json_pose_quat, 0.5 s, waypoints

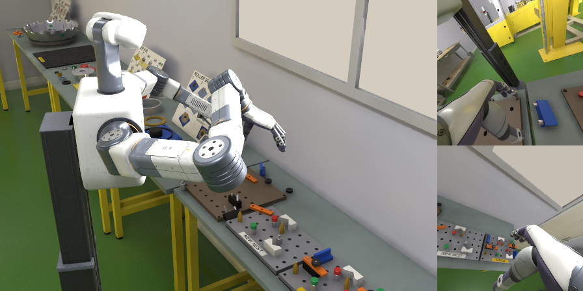R 461 -150 454, 0 0 -100, 100 0 0, 96, tips 15 -12 123, 21 106 124, 4 106 125, -13 107 122, -28 104 102. L 345 462 79, -13 13 -98, 76 65 -2, 83, tips 15 3 124, 24 -96 126, 6 -96 125, -10 -40 66, -22 -39 59. Base. Camera 133 -1459 1126, 14 88 -44, 99 -16 -1
{"right": {"position": [0.461, -0.150, 0.454], "rotation": [0.000, -0.707, -0.707, 0.000], "gripper": 0.096, "thumb": [0.015, -0.012, 0.123], "index": [0.021, 0.106, 0.124], "middle": [0.004, 0.106, 0.125], "ring": [-0.013, 0.107, 0.122], "little": [-0.028, 0.104, 0.102]}, "left": {"position": [0.345, 0.462, 0.079], "rotation": [0.088, -0.414, -0.905, -0.030], "gripper": 0.083, "thumb": [0.015, 0.003, 0.124], "index": [0.024, -0.096, 0.126], "middle": [0.006, -0.096, 0.125], "ring": [-0.010, -0.040, 0.066], "little": [-0.022, -0.039, 0.059]}, "base": [0.000, 0.000, 0.000]}

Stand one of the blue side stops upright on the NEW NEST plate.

{"right": {"position": [0.460, -0.150, 0.454]}, "left": {"position": [0.319, 0.517, 0.039], "rotation": [0.097, -0.520, -0.847, -0.050], "thumb": [0.015, 0.002, 0.124], "index": [0.024, -0.096, 0.125]}}
